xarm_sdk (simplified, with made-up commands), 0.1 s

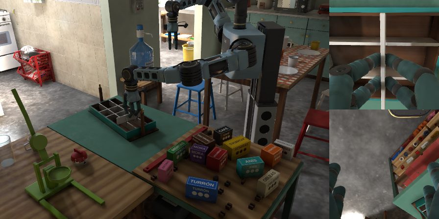R 384 -261 305, 0 0 -100, 0 100 0, 112, tips 19 -66 131, 19 66 131, -19 66 131, -19 -66 131. L 604 201 76, 5 -1 -100, -62 78 -4, 0, tips 18 6 131, 19 -8 131, -19 -8 131, -19 6 130. Base. Camera 432 1554 779, 1 -89 -45, -100 0 -2
right.set_servo_cartesian([384.3, -260.9, 304.7, 179.9, -0.1, -180.0])
right.set_gripper_position(850)
right.move_thumb(18.6, -65.9, 131.2)
right.move_index(18.6, 65.7, 131.2)
right.move_middle(-18.6, 65.7, 131.2)
right.move_ring(-18.6, -65.7, 131.2)
left.set_servo_cartesian([604.5, 200.7, 76.3, -177.9, 1.7, -141.6])
left.set_gripper_position(0)
left.move_thumb(18.1, 6.0, 130.9)
left.move_index(18.6, -8.5, 131.0)
left.move_middle(-18.6, -8.3, 130.7)
left.move_ring(-18.6, 6.4, 130.1)
base.move(0.0, 0.0, 0.0)

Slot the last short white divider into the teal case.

right.set_servo_cartesian([384.7, -261.0, 304.6, 179.9, -0.1, -180.0])
left.set_servo_cartesian([606.3, 199.5, 74.5, -177.9, 1.8, -140.7])
left.move_thumb(18.0, -14.2, 119.8)
left.move_index(19.6, 24.3, 108.2)
left.move_middle(-17.6, 22.8, 109.7)
left.move_ring(-17.6, -21.6, 111.1)
base.move(0.1, -0.2, 0.0)
